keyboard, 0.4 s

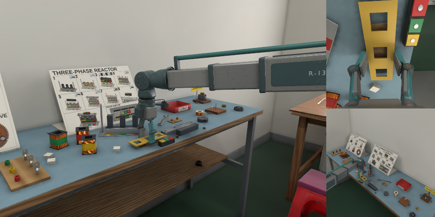R -60 358 884, -1 100 1, 68 1 -73, 51. Base. Camera 384, 0 26 97, 100 -1 0

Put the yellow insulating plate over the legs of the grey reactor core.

> a1 r39 s1 x13
